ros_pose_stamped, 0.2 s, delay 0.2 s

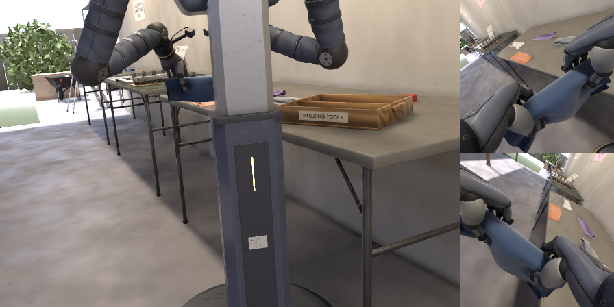R 410 -14 934, -2 21 -98, 99 11 0, 17, tips 17 33 123, 21 66 125, 4 64 124, -12 62 122, -27 63 109. L 420 110 934, -5 -20 -98, -97 24 0, 21, tips 16 -30 124, 21 -67 126, 4 -64 125, -13 -61 122, -27 -62 110. Base. Camera -1140 175 1086, 96 -12 -25, -15 -99 -8
right_pose: {position: {x: 0.4105, y: -0.0136, z: 0.9341}, orientation: {x: -0.665, y: -0.740, z: -0.070, w: 0.078}}
right_gripper: {position: 0.0172}
right_thumb: {thumb_x: 0.0169, thumb_y: 0.0328, thumb_z: 0.1233}
right_index: {index_x: 0.0213, index_y: 0.0664, index_z: 0.1250}
right_middle: {middle_x: 0.0036, middle_y: 0.0636, middle_z: 0.1244}
right_ring: {ring_x: -0.0125, ring_y: 0.0617, ring_z: 0.1221}
right_little: {little_x: -0.0275, little_y: 0.0629, little_z: 0.1090}
left_pose: {position: {x: 0.4198, y: 0.1100, z: 0.9343}, orientation: {x: 0.614, y: -0.782, z: 0.065, w: 0.083}}
left_gripper: {position: 0.0210}
left_thumb: {thumb_x: 0.0156, thumb_y: -0.0296, thumb_z: 0.1243}
left_index: {index_x: 0.0210, index_y: -0.0674, index_z: 0.1258}
left_middle: {middle_x: 0.0041, middle_y: -0.0639, middle_z: 0.1251}
left_ring: {ring_x: -0.0127, ring_y: -0.0613, ring_z: 0.1224}
left_little: {little_x: -0.0272, little_y: -0.0618, little_z: 0.1096}
base: {forward: 0.0000, left: 0.0000, turn_left: 0.000}

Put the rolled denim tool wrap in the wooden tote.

right_pose: {position: {x: 0.4114, y: -0.0139, z: 0.9343}, orientation: {x: -0.663, y: -0.741, z: -0.071, w: 0.079}}
right_gripper: {position: 0.0028}
right_thumb: {thumb_x: 0.0169, thumb_y: 0.0476, thumb_z: 0.1185}
right_index: {index_x: 0.0208, index_y: 0.0559, index_z: 0.1223}
right_middle: {middle_x: 0.0037, middle_y: 0.0611, middle_z: 0.1235}
right_ring: {ring_x: -0.0124, ring_y: 0.0606, ring_z: 0.1218}
right_little: {little_x: -0.0274, little_y: 0.0628, little_z: 0.1091}
left_pose: {position: {x: 0.4206, y: 0.1102, z: 0.9347}, orientation: {x: 0.614, y: -0.782, z: 0.065, w: 0.084}}
left_gripper: {position: 0.0065}
left_thumb: {thumb_x: 0.0166, thumb_y: -0.0494, thumb_z: 0.1183}
left_index: {index_x: 0.0204, index_y: -0.0545, index_z: 0.1228}
left_middle: {middle_x: 0.0043, middle_y: -0.0600, middle_z: 0.1239}
left_ring: {ring_x: -0.0125, ring_y: -0.0604, ring_z: 0.1215}
left_little: {little_x: -0.0271, little_y: -0.0625, little_z: 0.1096}
base: {forward: 0.0111, left: 0.0000, turn_left: 0.002}
